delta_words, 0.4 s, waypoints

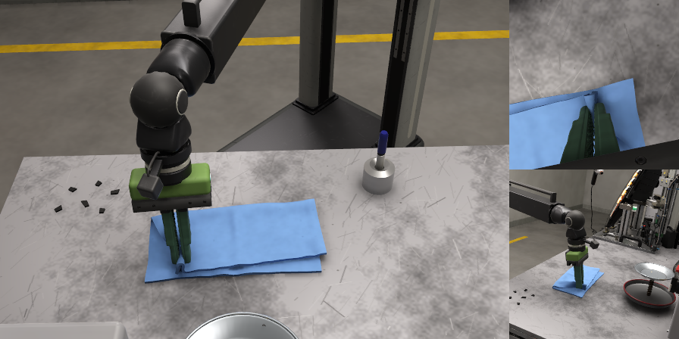R -138 732 606, 2 98 -20, -100 0 -8, 5. Camera 756, -2 68 73, 100 4 0

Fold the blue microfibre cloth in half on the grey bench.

R left 1 up 10 near 1 close 5
